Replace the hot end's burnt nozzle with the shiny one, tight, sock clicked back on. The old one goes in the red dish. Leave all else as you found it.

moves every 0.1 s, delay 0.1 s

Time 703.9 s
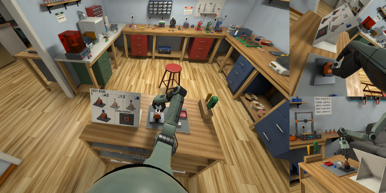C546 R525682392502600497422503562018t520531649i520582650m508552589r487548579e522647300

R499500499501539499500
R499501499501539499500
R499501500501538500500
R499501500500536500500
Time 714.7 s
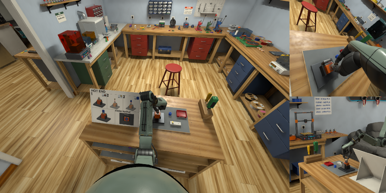C546 R526682391498600498581503559001t520542648i522570650m508553581r487549573e499658289

R500499500500469500500m500500496r500501497
R500499500500465501500
R500499500500465501500m500501497r500501497
R500499500501465501500
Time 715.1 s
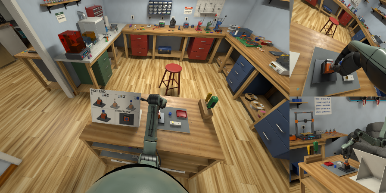C546 R526682392499600497542503591001t520542648i522570650m508553577r487550569e504660284

R500499500501465501500
R500499500501465500500m500501499r500501499
R500499500500465500500
R500498500500465501500
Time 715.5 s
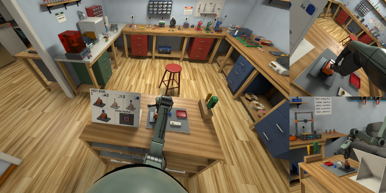C546 R525682392501600497489503599002t520542648i522570650m508554576r487551568e511659286

R500498500500464501500
R500498500500462501500
R500498499499461501500
R500498500499461500500
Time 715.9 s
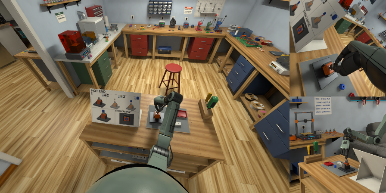C546 R525682392502600498436503577002t520541648i522570650m508555576r487551567e519652295

R500498500500461500500
R499498499500462501500
R499498500500464501500
R500498500500466500500
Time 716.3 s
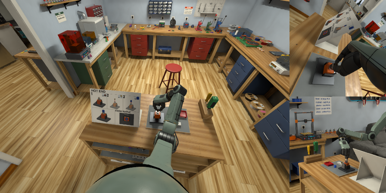C546 R525682392502600500404502528002t520541648i522570650m508555576r487551567e525638309

R500498500500468499500
R500498499499473499500
R500497499499479500500
R500498500500488500500
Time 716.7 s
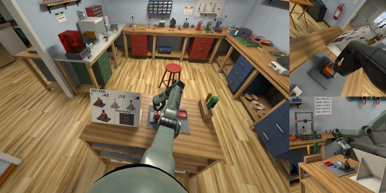C546 R525682392502600500401502486002t520541648i522570650m508555576r487551567e526624320

R500498499500496500500
hold
hold
Rt501508498i501491497
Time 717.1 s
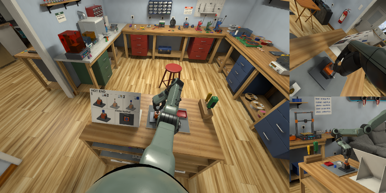C546 R524682392502600500402502483002t520541648i522570650m508555576r487551567e526623321

Rt500503499i500497499
Rt500499500i500501500
R500498500
Rt500499500i500501500
Ri500501500
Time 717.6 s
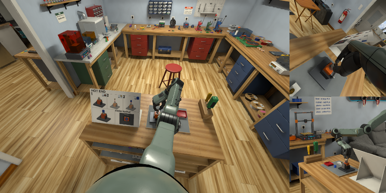C546 R524681392502600500402502483005t519539648i522572650m508555576r487551567e526623321

Rt500497500i500502500
Rt500494500i499507500m500500502r500499503
Rt500492500i498509500m500498508r500499506
Rm500499506r500499506
Ri499504500m500499508r500499507
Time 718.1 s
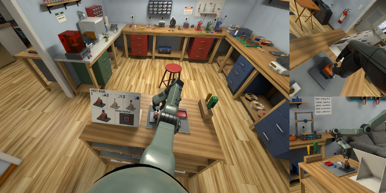C546 R524682392502600500402502483016t519532648i520580650m508553582r487550573e526623321

Rm500501504r500499506
R500500500500501500500m500500503r500499505
R500500500500510500500m500500503r500499503
R500501500500520500500
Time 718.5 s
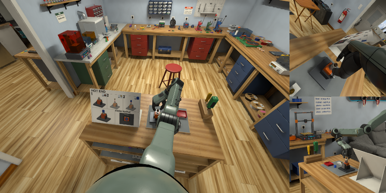C546 R524681392502600500401502489018t519531648i520582650m508553586r487549579e526625320

R500501499500527500500
R500500499500532500500m499500502
R500501499500533500500
R500501500501536500500
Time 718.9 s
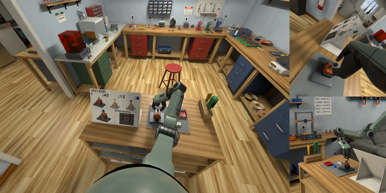C546 R525682392502600498406503535018t519531648i520582650m508553589r487548579e524640308

R500501500501539500500m500500501
R500501499500540500500
R500501499500540500500
R499501500501540500500
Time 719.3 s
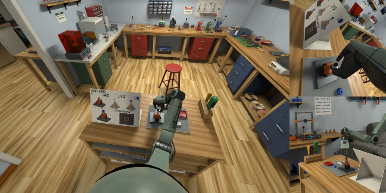C546 R525682392501600497444503583018t519531648i520582650m508552589r487548579e518653294

R499500500501538499500
R499500500500536499500
R500501500500536499500
R500501500500536499500
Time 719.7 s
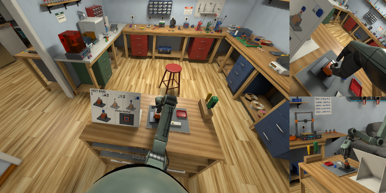C546 R526682392499600497498503600018t519531648i520582650m508552589r487548579e510659285

R500501500500535499500
R500501500500535499500
R499500500500535499500
R499500501499535499500
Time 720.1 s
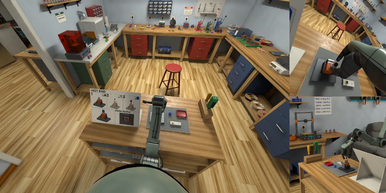C546 R526682391497600498550503586018t519531648i520582650m508552589r487548579e504660284

R500500501499535499500i500498500
R500501500499531499500
R499500500499526499500t501504500i501494499m500500499r500500499
R499500500499515499500t500500501i500498500m500500501r500500501
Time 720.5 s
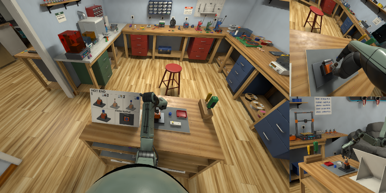C546 R526682391497600500584503554016t519531648i520580650m508552589r487548579e499657290

Rt500499500i500499500m500500501
R500500500t500504499i500496499m500500499r500500499
Rt500502500i499500500m500500499r500500499
Rt500501500i500499500m500500499r500500499
